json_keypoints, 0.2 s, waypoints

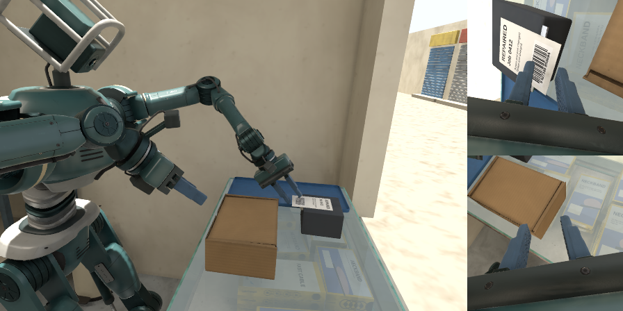R 423 -191 228, 57 47 -67, 63 -77 0, 40. L 632 137 90, 64 -3 -77, -77 3 -64, 29. Base. Camera 569 -691 466, -14 94 -30, 99 15 3
{"right": {"points": [353.7, -247.0, 308.1, 403.6, -167.5, 227.4, 441.7, -213.9, 227.7]}, "left": {"points": [555.5, 140.4, 182.4, 613.1, 137.9, 74.4, 650.6, 136.2, 105.4]}, "base": [0.0, 0.0, 0.000]}

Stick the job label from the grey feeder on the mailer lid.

{"right": {"points": [353.7, -246.7, 308.2, 403.5, -167.3, 227.6, 441.7, -213.7, 227.8]}, "left": {"points": [564.5, 140.0, 172.9, 622.8, 137.5, 65.2, 660.1, 135.8, 96.4]}, "base": [-0.1, 0.0, 0.000]}
